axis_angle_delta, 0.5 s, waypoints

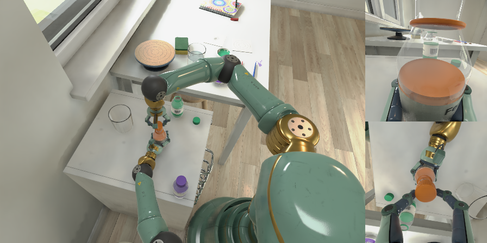R 434 -195 131, 0 0 -100, 95 31 0, 24, tips 0 -18 96, 0 17 96. L 430 -224 42, -8 -100 0, -100 8 0, 7, tips 0 15 94, 0 -3 92. Camera 290 144 701, 10 -54 -83, -97 -24 4

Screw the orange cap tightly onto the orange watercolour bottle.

right position: -0.1 0.1 0.0; rotation: -0.13 0.02 -0.99 0.1; gripper: 0.9; thumb: 0.0 1.3 -0.4; index: 0.0 -1.8 -0.7
left gripper: 0.0; thumb: 0.0 -0.9 -0.2; index: 0.0 0.8 -0.2
